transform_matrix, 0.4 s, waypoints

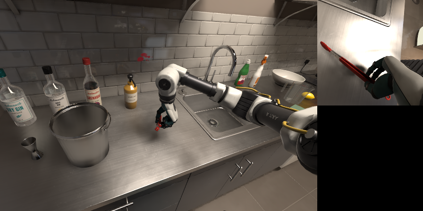R 375 -444 1012, 48 17 -86, -81 -31 -51, 8, tips 15 37 122, 23 63 124, 3 58 124, -10 43 56, -22 42 51. Camera 227 36 1469, 26 -77 -59, -92 -38 9
matrix: 0.347 -0.806 0.479 0.375 -0.938 -0.305 0.165 -0.444 0.013 -0.507 -0.862 1.012; gripper: 0.008; thumb: 0.015 0.037 0.122; index: 0.023 0.063 0.124; middle: 0.003 0.058 0.124; ring: -0.010 0.043 0.056; little: -0.022 0.042 0.051

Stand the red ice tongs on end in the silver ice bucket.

matrix: 0.125 -0.804 0.582 0.400 -0.982 -0.017 0.188 -0.431 -0.142 -0.595 -0.791 1.065; gripper: 0.000; thumb: 0.014 0.064 0.109; index: 0.021 0.047 0.118; middle: 0.005 0.043 0.116; little: -0.021 0.041 0.052
